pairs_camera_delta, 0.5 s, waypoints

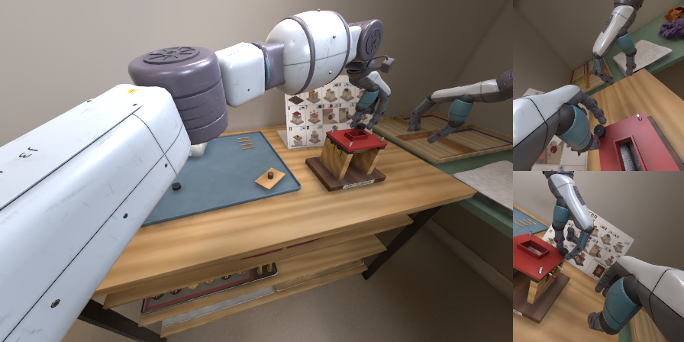R 530 -125 541, -6 71 70, -22 -69 69, 45, tips 22 25 153, 29 90 155, 6 91 154. L 363 -164 587, 0 78 62, -91 25 -33, 6, tips 6 -40 153, 38 -78 155, 9 -55 88. Camera 405, 0 -78 -62

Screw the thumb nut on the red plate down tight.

R: position x=+0 y=+0 z=+0 grip=-1 thumb thumb_x=+0 thumb_y=-1 thumb_z=+0 | L: position x=+0 y=+0 z=+0 grip=-6 thumb thumb_x=+14 thumb_y=-6 thumb_z=-2 index index_x=-13 index_y=+8 index_z=-2 middle middle_x=+0 middle_y=+0 middle_z=+0
